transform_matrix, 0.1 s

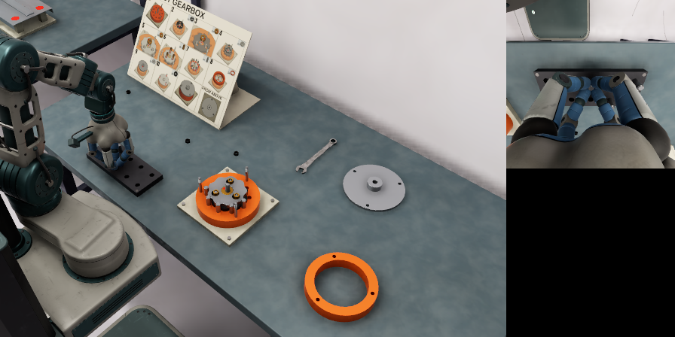R 282 237 907, 0 0 -100, 70 71 0, 7, tips 0 -13 156, 14 0 158, 0 13 157, -12 0 158. Base. Camera -242 -740 1966, 52 46 -72, 67 -74 0
matrix: -0.712 0.702 -0.003 0.282 0.702 0.712 0.003 0.237 0.004 0.000 -1.000 0.907; gripper: 0.007; thumb: 0.000 -0.013 0.156; index: 0.014 0.000 0.158; middle: 0.000 0.013 0.157; ring: -0.012 0.000 0.158
base: 0.000 0.000 0.000

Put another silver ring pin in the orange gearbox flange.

matrix: -0.712 0.702 -0.003 0.282 0.702 0.712 0.003 0.236 0.004 0.000 -1.000 0.926; gripper: 0.000; thumb: 0.000 -0.007 0.153; index: 0.001 0.000 0.151; middle: 0.000 0.001 0.151; ring: 0.002 0.000 0.151
